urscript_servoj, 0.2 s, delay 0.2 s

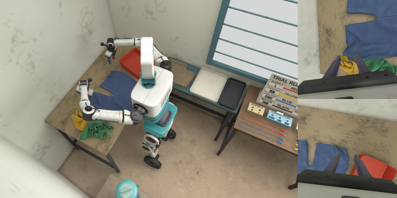R joints 89 36 -88 64 84 -83 29, 630 -282 978, 17 0 -99, -1 -100 0, 56. L joints 106 30 -113 82 -86 67 -27, 598 174 986, 26 0 -97, -95 -21 -25, 56. Torso joints 405. Base. Camera -401 779 2596, 27 -44 -85, -89 -46 -4
servoj([1.5567, 0.6287, -1.5315, 1.1250, 1.4640, -1.4425, 0.5093]) # right
rq_move(144) # right
servoj([1.8436, 0.5178, -1.9767, 1.4283, -1.4953, 1.1759, -0.4644]) # left
rq_move(144) # left
set_torso([0.405])
set_base([0.000, 0.000, 0.0000])

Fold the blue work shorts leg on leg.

servoj([1.5457, 0.6085, -1.5302, 1.0821, 1.4720, -1.4447, 0.4861]) # right
rq_move(136) # right
servoj([1.8092, 0.5002, -1.9862, 1.3535, -1.4911, 1.1512, -0.2209]) # left
rq_move(136) # left
set_base([0.000, 0.000, 0.0001])
